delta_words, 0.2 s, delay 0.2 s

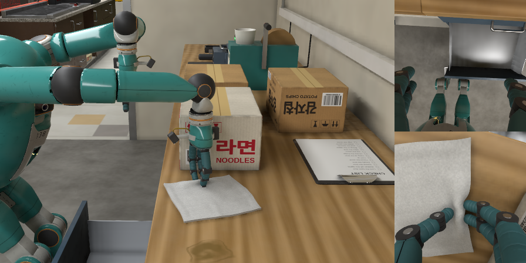R 12 509 1036, 1 100 -5, -30 5 95, 14, tips 0 -18 146, 12 13 147, -12 13 147. L -210 393 1346, 0 100 0, 0 0 -100, 126, tips 0 75 145, 12 -74 147, -12 -74 147. Camera 1387, 0 35 94, 100 0 0

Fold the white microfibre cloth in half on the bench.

R down 4 tipaway 0 close 7t500500500i500492500m500492500 L right 1
